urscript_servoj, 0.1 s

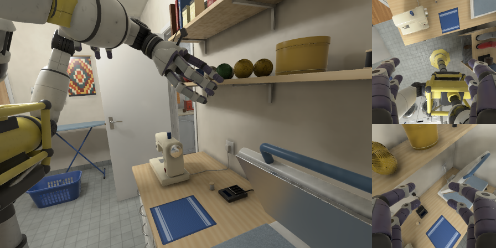R joints 138 9 -115 79 -92 81 6, 886 -106 572, 73 -28 -62, -47 -87 -15, 99, tips 30 -68 235, 29 56 234, -29 56 234, -29 -58 235. L joints 164 19 -116 73 -25 115 -38, 434 174 763, 0 0 -100, 0 -100 0, 202, tips 29 117 235, 29 -117 234, -29 -117 234, -29 117 234. Torso joints 582. Camera 713 -764 592, 12 97 -21, 99 -13 -6
servoj([2.4096, 0.1529, -2.0016, 1.3738, -1.6089, 1.4088, 0.1042]) # right
rq_move(130) # right
set_thumb([0.030, -0.068, 0.235]) # right
set_index([0.029, 0.056, 0.234]) # right
set_middle([-0.029, 0.056, 0.234]) # right
set_ring([-0.029, -0.058, 0.235]) # right
servoj([2.8661, 0.3297, -2.0212, 1.2681, -0.4360, 2.0121, -0.6579]) # left
rq_move(0) # left
set_thumb([0.029, 0.117, 0.235]) # left
set_index([0.029, -0.117, 0.234]) # left
set_middle([-0.029, -0.117, 0.234]) # left
set_ring([-0.029, 0.117, 0.234]) # left
set_torso([0.582])

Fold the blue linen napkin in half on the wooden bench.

servoj([2.3704, 0.1130, -1.9925, 1.3468, -1.5248, 1.4602, 0.1968]) # right
rq_move(150) # right
set_thumb([0.030, -0.056, 0.235]) # right
set_index([0.029, 0.051, 0.234]) # right
set_middle([-0.029, 0.051, 0.234]) # right
set_ring([-0.029, -0.053, 0.235]) # right
servoj([2.8659, 0.3317, -2.0213, 1.2697, -0.4352, 2.0100, -0.6573]) # left
